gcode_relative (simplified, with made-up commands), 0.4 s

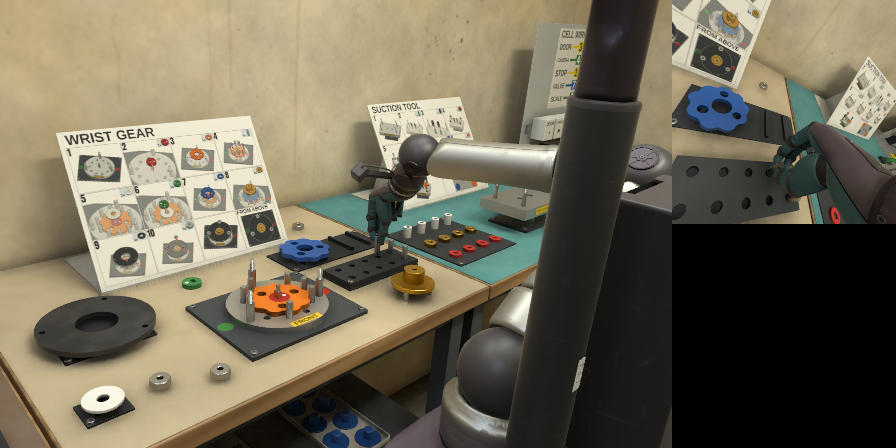R 495 -232 915, 6 -3 -100, 89 -45 6, 3, tips 14 36 124, 24 56 126, 6 53 124, -10 40 61, -21 39 54. Base. Camera -242 604 1338, 68 -65 -34, -68 -73 5

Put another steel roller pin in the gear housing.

G91 G1 X5.5 Y85.7 Z10.5 A0.0 B0.0 C-3.0 S0.0
M100 (thumb) 0.1 0.9 0.5
M100 (index) -0.3 -1.0 -0.7
M100 (ring) 0.1 0.9 -1.7
M100 (little) 0.8 1.1 -1.3
